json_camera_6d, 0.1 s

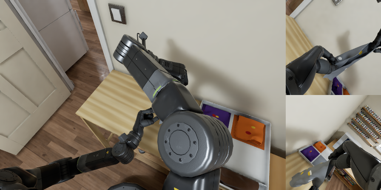R 126 -33 559, 35 58 74, 93 -8 -37, 0, tips 14 39 125, 25 49 125, 5 49 127, -10 43 56, -22 42 51. L 74 80 681, 95 -31 7, 29 77 -57, 0, tips 15 -38 126, 25 -49 125, 8 -52 126, -10 -43 56, -22 -42 51. Base. Camera 1613, -5 -58 -81
{"right": {"position": [0.126, -0.033, 0.559], "rotation": [0.153, -0.809, 0.568, 0.925, -0.084, -0.369], "gripper": 0.000, "thumb": [0.014, 0.039, 0.125], "index": [0.025, 0.049, 0.125], "middle": [0.005, 0.049, 0.127], "ring": [-0.010, 0.043, 0.056], "little": [-0.022, 0.042, 0.051]}, "left": {"position": [0.074, 0.080, 0.681], "rotation": [-0.116, -0.559, -0.821, 0.293, 0.771, -0.566], "gripper": 0.000, "thumb": [0.015, -0.038, 0.126], "index": [0.025, -0.049, 0.125], "middle": [0.008, -0.052, 0.126], "ring": [-0.010, -0.043, 0.056], "little": [-0.022, -0.042, 0.051]}, "base": [0.000, 0.000, 0.000]}

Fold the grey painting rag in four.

{"right": {"position": [0.126, -0.030, 0.559], "rotation": [0.059, -0.834, 0.548, 0.942, -0.135, -0.307], "gripper": 0.000, "thumb": [0.017, 0.057, 0.119], "index": [0.022, 0.042, 0.123], "middle": [0.005, 0.040, 0.121], "ring": [-0.011, 0.043, 0.056], "little": [-0.021, 0.041, 0.051]}, "left": {"position": [0.064, 0.071, 0.679], "rotation": [-0.025, -0.572, -0.820, 0.237, 0.793, -0.561], "gripper": 0.000, "thumb": [0.016, -0.058, 0.118], "index": [0.022, -0.041, 0.122], "middle": [0.006, -0.043, 0.121], "ring": [-0.010, -0.043, 0.056], "little": [-0.021, -0.042, 0.052]}, "base": [0.000, 0.000, 0.000]}
